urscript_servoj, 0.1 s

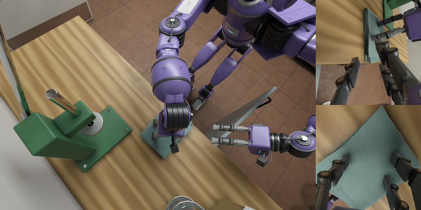R joints 125 17 -67 40 -96 97 10, 707 143 932, -1 0 -100, 64 -76 -1, 80. L joints 120 117 -102 111 -18 37 3, 580 301 989, 48 -71 -51, 17 -50 85, 40. Torso joints 336. Camera 855 180 1605, -29 -21 -93, -71 70 7
servoj([2.1876, 0.2961, -1.1684, 0.7031, -1.6686, 1.6848, 0.1749]) # right
rq_move(95) # right
servoj([2.0893, 2.0351, -1.7847, 1.9351, -0.3132, 0.6478, 0.0452]) # left
rq_move(175) # left
set_torso([0.336])

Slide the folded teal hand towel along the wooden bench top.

servoj([2.2023, 0.2570, -1.1743, 0.6307, -1.6762, 1.6778, 0.2835]) # right
rq_move(96) # right
servoj([2.0788, 2.0327, -1.8227, 1.9284, -0.1936, 0.6247, 0.0320]) # left
